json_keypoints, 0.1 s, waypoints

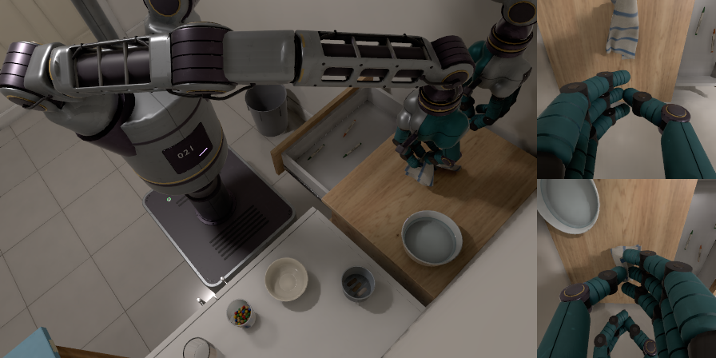R 698 445 326, 2 12 -99, -100 0 -2, 0, tips 0 -14 232, 37 6 233, 0 14 237, -37 1 233. L 700 644 314, 0 -2 -100, -100 0 0, 0, tips 0 7 229, 37 -6 232, 0 -16 236, -37 -5 232. Camera 925 -134 1220, -46 22 -86, 65 74 -15
{"right": {"points": [695.2, 431.0, 445.2, 707.8, 444.9, 326.2, 687.8, 444.9, 325.8], "thumb": [0.0, -14.3, 231.6], "index": [36.8, 5.8, 232.9], "middle": [0.0, 13.5, 236.7], "ring": [-36.8, 1.0, 233.4]}, "left": {"points": [699.8, 647.0, 434.0, 690.4, 644.4, 314.0, 710.4, 644.4, 314.1], "thumb": [0.0, 6.8, 228.8], "index": [36.8, -5.6, 232.0], "middle": [0.0, -15.9, 235.7], "ring": [-36.8, -4.8, 231.7]}}

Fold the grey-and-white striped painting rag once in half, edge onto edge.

{"right": {"points": [691.2, 414.2, 465.2, 703.5, 428.1, 346.2, 683.2, 428.1, 345.9], "thumb": [0.0, -6.3, 228.6], "index": [36.9, 6.0, 232.8], "middle": [0.0, 3.5, 232.7], "ring": [-36.9, 1.0, 232.4]}, "left": {"points": [696.3, 620.8, 432.0, 666.5, 621.2, 311.8, 727.2, 621.4, 312.1], "thumb": [0.0, 41.8, 231.8], "index": [36.9, -40.6, 235.0], "middle": [0.0, -42.9, 235.7], "ring": [-36.9, -39.8, 234.7]}}
